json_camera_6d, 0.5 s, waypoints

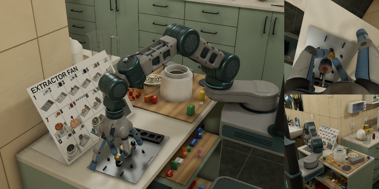R -84 202 1190, 2 87 50, -64 -37 67, 19, tips 0 -21 156, 99 0 155, 0 16 157, -98 0 156. Base. Camera 797, -1 -88 -47
{"arm": {"position": [-0.084, 0.202, 1.190], "rotation": [-0.769, 0.331, -0.547, -0.639, -0.375, 0.672], "gripper": 0.019, "thumb": [0.000, -0.021, 0.156], "index": [0.099, 0.000, 0.155], "middle": [0.000, 0.016, 0.157], "ring": [-0.098, 0.000, 0.156]}, "base": [0.000, 0.000, 0.000]}

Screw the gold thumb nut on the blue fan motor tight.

{"arm": {"position": [-0.083, 0.202, 1.190], "rotation": [-0.891, 0.250, -0.378, -0.452, -0.431, 0.781], "gripper": 0.004, "thumb": [0.000, -0.016, 0.154], "index": [0.098, 0.000, 0.156], "middle": [0.000, 0.006, 0.152], "ring": [-0.098, 0.000, 0.155]}, "base": [0.000, 0.000, 0.001]}
